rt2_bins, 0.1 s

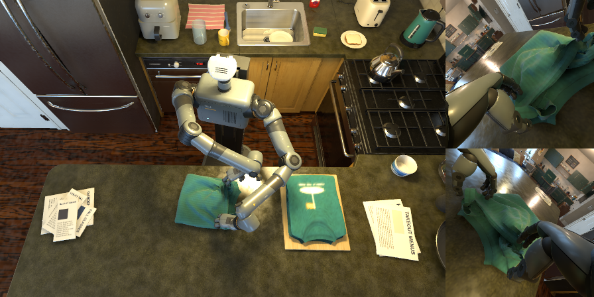R 405 138 74, 0 0 -100, 49 -87 0, 57, tips 17 10 124, 27 83 125, 6 83 124, -13 40 67. L 622 150 51, 1 0 -100, -1 100 0, 57, tips 17 -10 124, 27 -84 125, 6 -84 125, -16 -84 121. Base. Camera 907 213 1459, -44 -12 -89, -24 97 -1

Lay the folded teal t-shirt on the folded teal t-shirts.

0 128 128 129 128 128 127 102 128 128 128 128 128 128 128 128 128 128 128 128 128 128 128 128 128 128 102 128 128 128 128 128 128 128 128 128 128 128 128 128 128 128
